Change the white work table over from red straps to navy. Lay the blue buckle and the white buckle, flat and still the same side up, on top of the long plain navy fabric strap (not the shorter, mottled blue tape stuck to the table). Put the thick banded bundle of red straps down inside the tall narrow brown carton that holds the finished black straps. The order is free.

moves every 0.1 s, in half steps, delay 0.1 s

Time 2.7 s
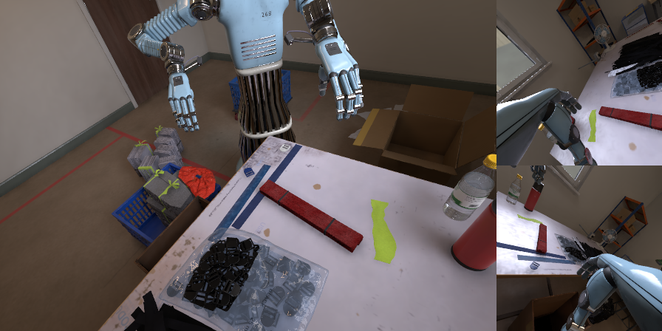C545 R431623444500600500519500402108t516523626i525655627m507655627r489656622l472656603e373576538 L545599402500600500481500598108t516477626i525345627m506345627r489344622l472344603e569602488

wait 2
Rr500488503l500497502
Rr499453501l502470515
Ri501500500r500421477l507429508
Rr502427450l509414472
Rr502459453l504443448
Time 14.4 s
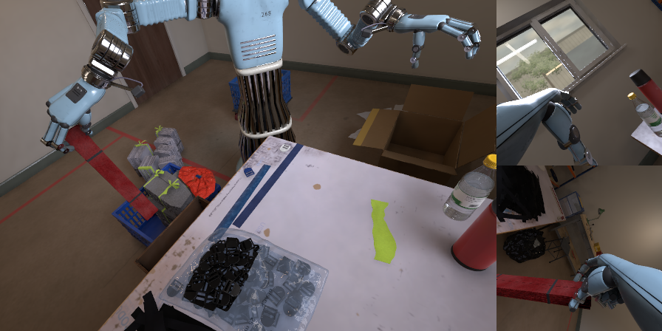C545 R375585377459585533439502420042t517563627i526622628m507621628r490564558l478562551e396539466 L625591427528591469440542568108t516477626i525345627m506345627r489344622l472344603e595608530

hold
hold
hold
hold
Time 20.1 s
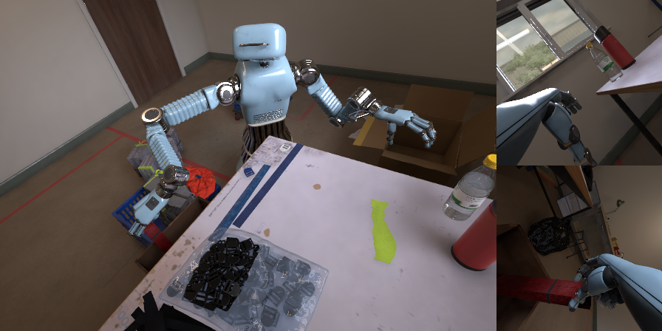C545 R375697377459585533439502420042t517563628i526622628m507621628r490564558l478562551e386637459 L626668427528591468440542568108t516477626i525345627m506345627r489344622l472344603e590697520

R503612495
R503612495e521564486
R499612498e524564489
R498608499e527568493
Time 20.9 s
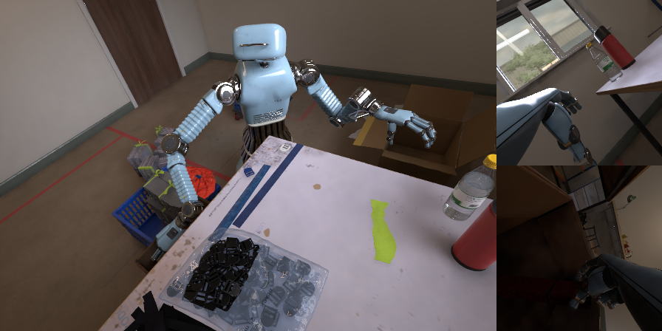C545 R375745376459585533439502421042t517563628i526622628m507621628r490564558l478562551e399666455 L626668427528591468440542568108t516477626i525345627m506345627r489344622l472344603e590697520

R502596501
R502582499
R501562498
R499544498
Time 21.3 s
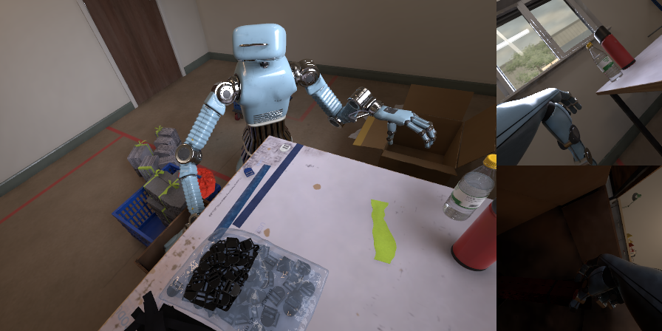C545 R375763376459585533439502420042t516563627i526622628m507621628r490564558l478562551e408676453 L626668427528591468440542568108t516477626i525345627m506345627r489344622l472344603e590697520

R499534498
R499528498
R501524496
R501518498t501509499i499494499m500491499
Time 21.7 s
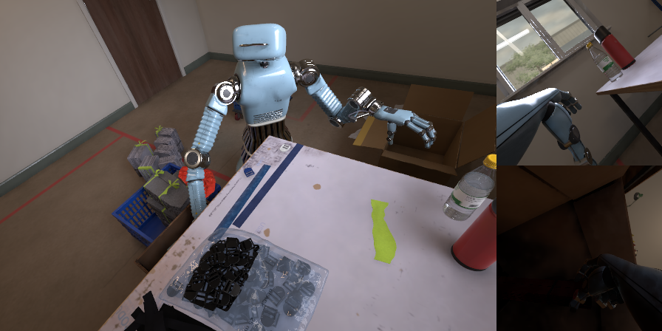C545 R375771376459585533440502420042t516563627i526622628m507621628r490564558l478562551e419682450 L626668427528591468440542568108t516477626i525345627m506345627r489344622l472344603e590697520

Rt500501500i500499500m500499500
Rt500498500i500502500m500502500
R498498501t500496500i500504500m500503500
Rt500489501i500508500m500508500r500500502l500500502
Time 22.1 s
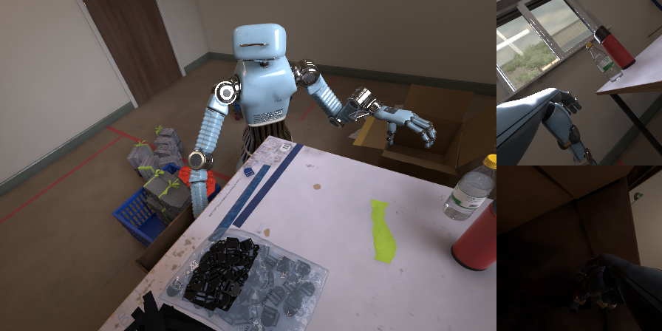C545 R376772376459585533440502420048t516560628i526625628m507625628r490564558l478562551e420683449 L626668427528591468440542568108t516477626i525345627m506345627r489344622l472344603e590697520

Rt501480500i500520499m500519499r500499506
Rt500479499i500514499m500516499r500499505l501499507
Rt500488499i500505499m500506499r500499508l501499504
Rr500500505l502498505
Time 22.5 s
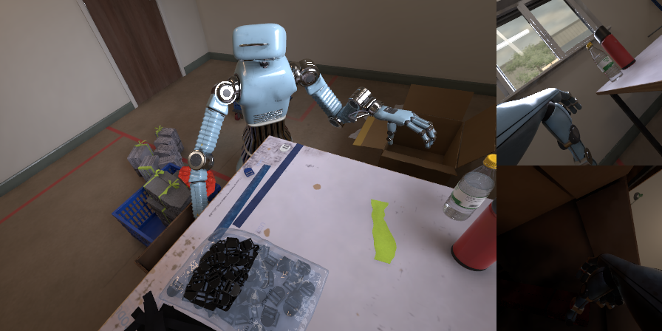C545 R375772376459585532440501420086t516538627i526641627m507642627r491563564l478561557e420683449 L626668427528591468440542568108t516477626i525345627m506345627r489344622l472344603e590697520

Rr500501505l501500505
Rt500501500m500499500r500500503l501499504
Rr500500503l501500502
Rr500500502l501500501
Rr500500502l501501501
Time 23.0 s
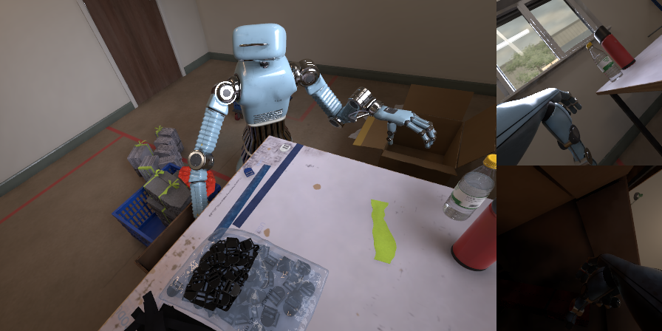C545 R375772376459585532440502420084t516539627i526639627m507639627r491563571l479560562e420683449 L626668427528591468440542568108t516477626i525345627m506345627r489344622l472344603e590697520

hold
R500494500
R501482502
R499462502
R497440503e434460516
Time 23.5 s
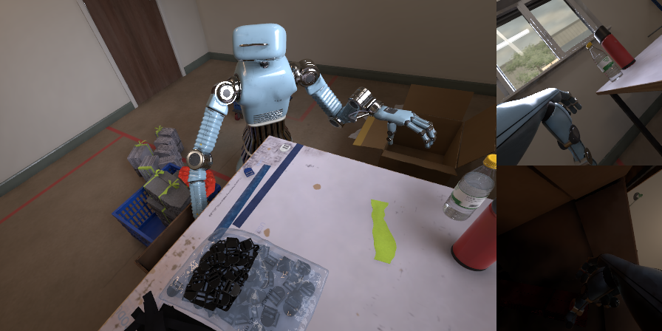C545 R375770376459585532440501420084t516539627i526639627m507639627r491563572l480561563e414681451 L626668427528591468440542568108t516477626i525345627m506345627r489344622l472344603e590698520

R497422503
R498412501502500499500
R499408496
R499406496
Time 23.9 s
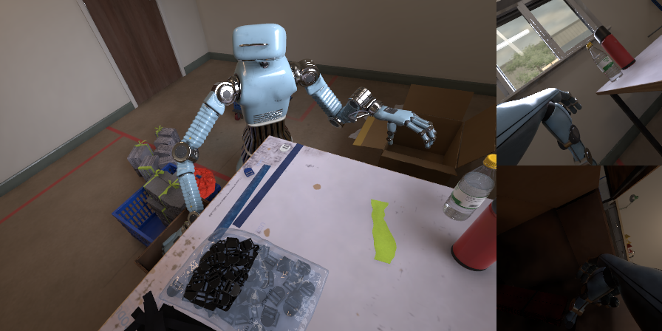C545 R375755376459585532440501420084t516539627i526639627m507639627r491563572l480561563e403672454 L626668427528591468440542568108t516477626i525345627m506345627r489344622l472344603e590698520

R499404496
R501402498
R502398499e468434502
R502392501
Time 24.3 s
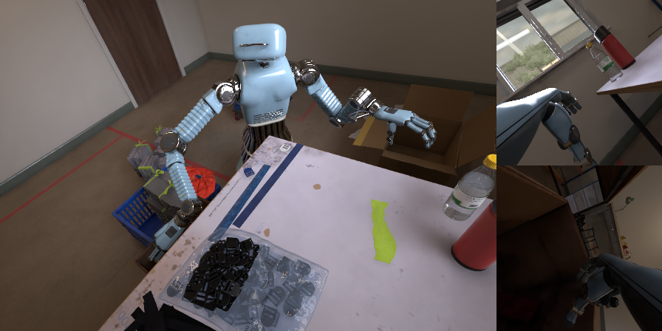C545 R375731375459585532440501420084t516539627i526639627m507639627r491563572l480561563e392656457 L626668427528591468440542568108t516477626i525345627m506345627r489344622l472344603e590698520

R501392504
R499402504
R499422502
R497446503
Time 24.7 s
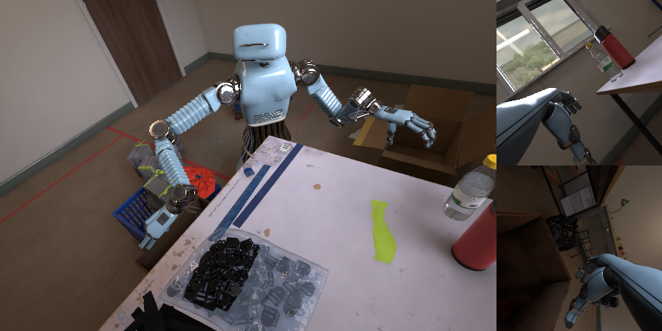C545 R375712376459585532440501420084t516539627i526639627m507639627r491563572l480561563e388646458 L626668427528591468440542568108t516477626i525345627m506345627r489344622l472344603e590698520

R497468503
R499486502
hold
hold
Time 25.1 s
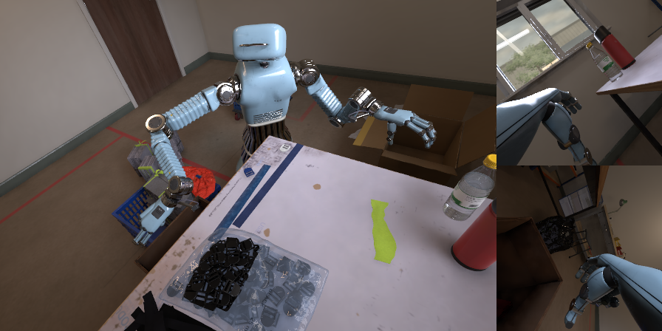C545 R375704377459585533440502420084t516539627i526639627m507639627r491563572l480561563e386641459 L626668427528591468440542568108t516477626i525345627m506345627r489344622l472344603e590698520

R500496500 L501496502
R499490502e499494504 L501488502e496494499
R499478502e500492508 L501478502498500501500e491484498
R498466501498500501500e503490512 L501466502e489474499
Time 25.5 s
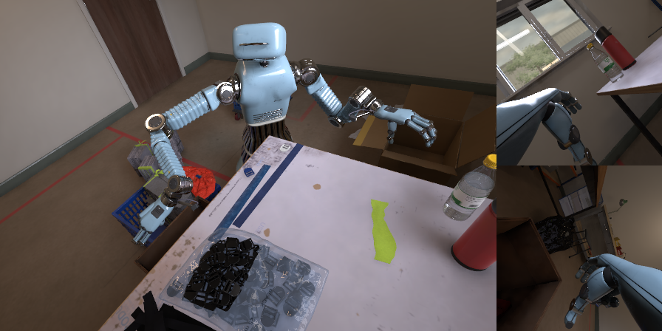C545 R375702377459585533440502420084t516539627i526639627m507639627r491563572l480561563e386640459 L626667428528591468440542568108t516477626i525345627m506345627r489344622l472344603e590697520

R498460501e503486512 L501460502e489464499
R499450502e505480511 L499450502e491458496
R501444502500500500500e505478511 L499444502e494454491
R502446499e507474511 L500446500499500498500e496454493
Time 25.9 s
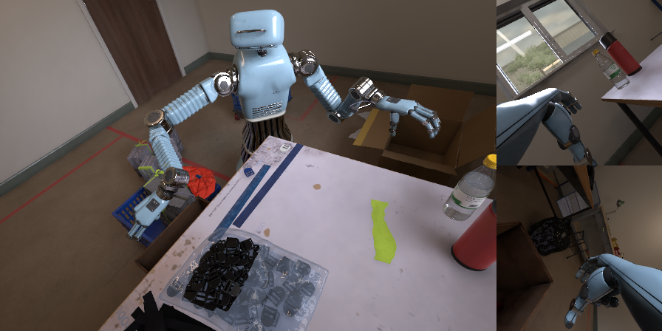C545 R374690377459585532440501420084t516539627i526639627m507639627r491563572l480561563e388635462 L626655428528590467440543568108t516477626i525345627m506345627r489344622l472344603e588686518

R500454500e506476509 L500454500e493458498
R500458500e506476509 L501458502e492460500
R501462502e508476506 L501460502e490460503
R500460500498500501500e508474506 L500460500e490460501
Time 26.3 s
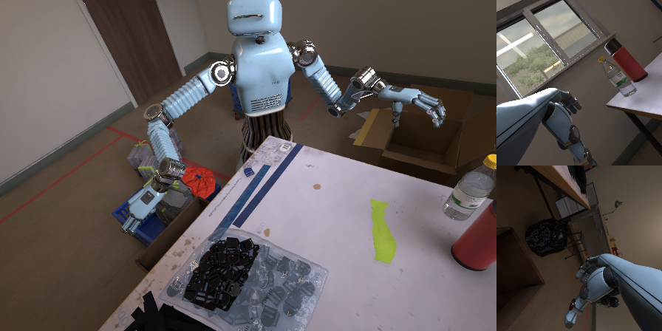C545 R374681377459585532440501420084t516539627i526639627m507639627r491563572l480561563e389631463 L626646428528590467441543568108t516477626i525345627m506345627r489344622l472344603e587679518

R500458500e508472506 L500460500e492458500
R501460502e510472506 L498460501e492458502
R501460502e510472506 L501460502e492458502
R500458500e510472506 L501458502e492458500
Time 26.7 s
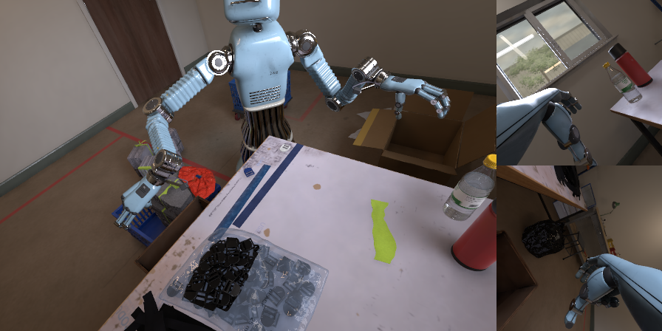C545 R374672377459586532440501420084t516539627i526639627m507639627r491563572l480561563e391625465 L626637428528590467441543568108t516477626i525345627m506345627r489344622l472344603e585670518

R500456500500500500500e511470503 L500458500e491458498
R502460499e511470503 L500460500e492458500
R500462500e511472503 L500462500e492458502
R500462500e512472505 L500464500e492460502
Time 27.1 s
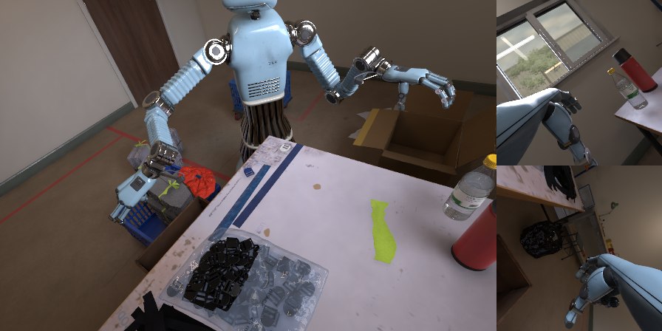C545 R375663377459586532440501420084t516539627i526639627m507639627r491563572l480561563e393618465 L626628428528590467441543568108t516477626i525345627m506345627r489344622l472344603e583661518

R501462502e511472503 L500462500e492460500
R501464502e511472503 L500462500501500502500e492460500
R501462502e513470503 L500462500e492458500
R500462500e513472503 L500464500e490458501
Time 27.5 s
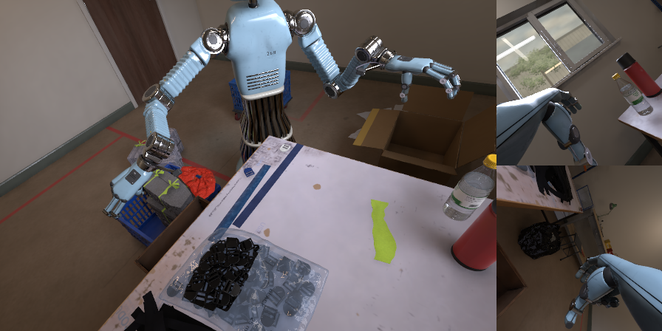C545 R375655377459586532440501420084t516539627i526639627m507639627r491563572l480561563e396612466 L626620428528590468440543568108t516477626i525345627m506345627r489344622l472344603e582652518

R500468500502500499500e515474502 L501468502e486462504
R498478501e518478504 L500478500e485466506
R500488500e513492503 L500488500e488480503
Re507504502 L500496500502500499500e494494500
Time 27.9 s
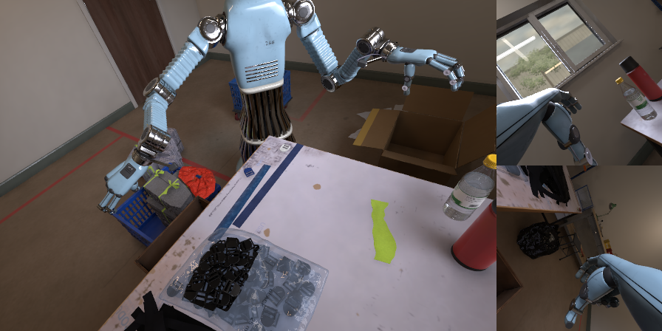C545 R374649377460586532440502420084t516539627i526639627m507639627r491563572l480561563e400606467 L626614428528591468440542568108t516477626i525345627m506345627r489344622l472344603e578643519

hold
hold
hold
R507498504502492499500t500508500i500491500m500491500
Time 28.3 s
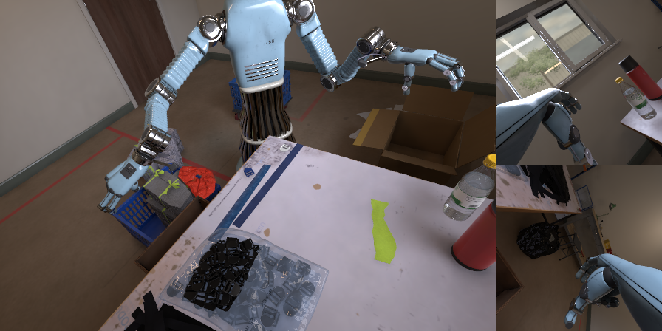C545 R374649377459585533440502420084t516539627i526639627m507639627r491563572l480561563e400607467 L626614428528591469440542568108t516477626i525345627m506345627r489344622l472344603e578642519

R519498507503484497500t500512500i500487500m500488500
R535496515502472493500t500504500i500499500m500499500
R549496522505460488500t500505500i499496500m500496500r500500498l500500499
R561494525507452486500i500496500m500496500r499500500l501500500
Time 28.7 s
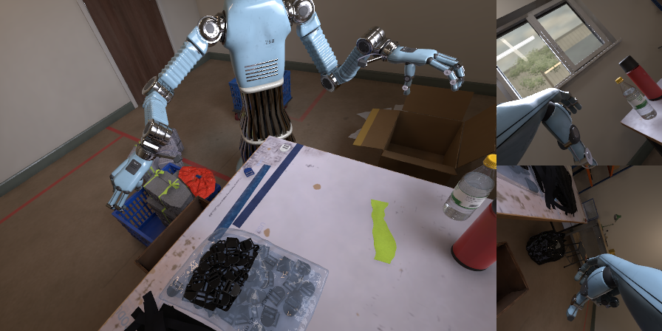C545 R382649380457586526458507410067t516549628i526632627m507632627r491563571l479561563e394607474 L626614427528591469440542568108t516477626i525345627m506345627r489344622l472344603e578642519

R567494526508448485500t500508500i500493500m500494500r500500498l501500499
R567496526508448485500t500515500i500490500m500491499r500500496l501500497
R563496525508448485500t500499500i500499500m500499500r500500501l500500501
R564496524508446485500t500495500i500502500
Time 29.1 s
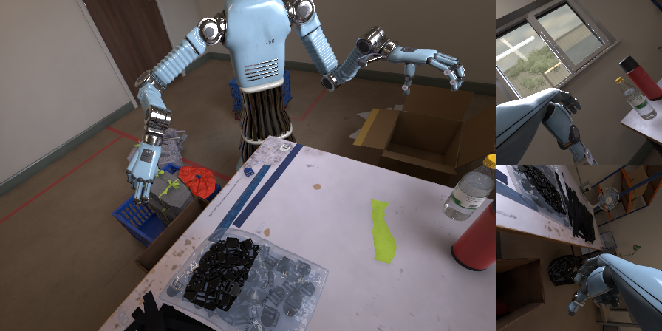C545 R394648384457589516492514401046t516560628i526622627m507623627r491563569l480561560e387604482 L626614427528591469440542568108t516477626i525345627m506345627r489344622l472344603e578642519

R568498523508446483500
R569496525508446483500i500502500
R565494528508446483500l501500500
R564494529508446483500
